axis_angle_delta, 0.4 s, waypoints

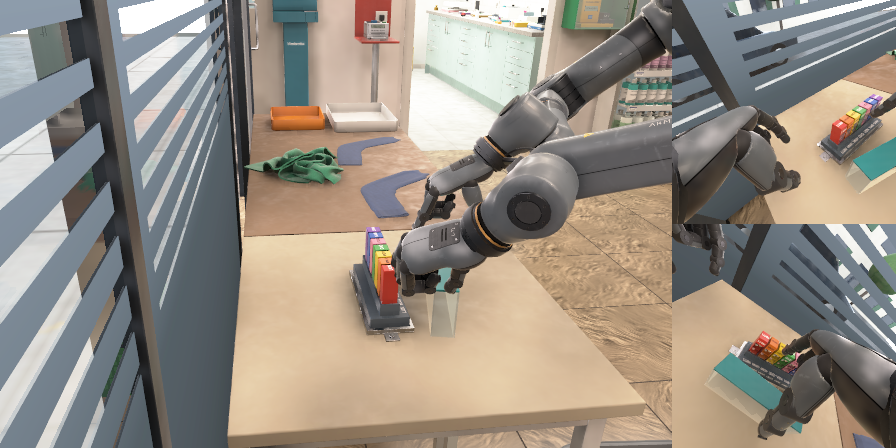R 582 17 155, 3 -3 -100, 100 -7 3, 70, tips 17 -13 122, 29 104 124, 6 43 75, -13 41 66. L 654 224 172, -9 -42 -90, -98 20 1, 28, tips 17 -16 123, 26 -77 125, 6 -44 75, -13 -40 66. Base. Camera 807 884 552, -4 -91 -40, -100 4 1

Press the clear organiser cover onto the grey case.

right position: -0.2 0.0 -1.0; rotation: 0.30 0.52 -0.80 3.6; thumb: 0.0 0.0 0.1; index: 0.0 0.2 0.0; middle: 0.0 0.0 0.0; ring: 0.0 0.0 0.0
left position: 0.0 0.0 0.0; gripper: 2.8; thumb: 0.0 0.0 0.0; index: 0.1 0.0 0.0; middle: 0.0 0.0 0.0; ring: 0.0 0.0 -0.1
base: 0.0 0.0 0.0
